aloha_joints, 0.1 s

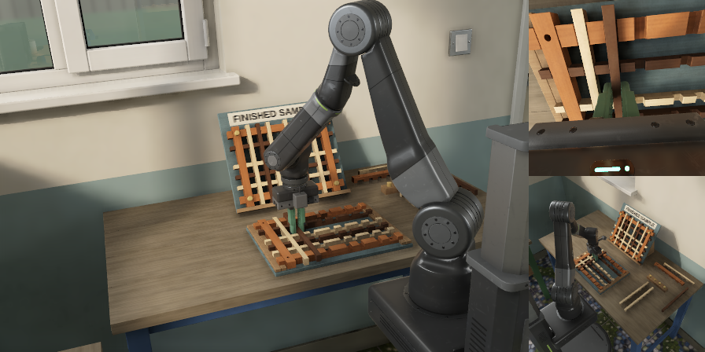R joints -40 34 104 -1 42 40, 410 207 832, 0 -1 -100, 0 -100 1, 11. Torso joints 389. Base. Camera -788 621 1481, 90 -25 -36, -29 -95 -6
[-0.699, 0.585, 1.819, -0.010, 0.739, 0.704, 0.10, 0.389, 0.000, 0.000, 0.000]

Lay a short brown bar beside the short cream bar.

[-0.698, 0.596, 1.820, -0.003, 0.725, 0.698, 0.00, 0.389, 0.000, 0.000, 0.000]
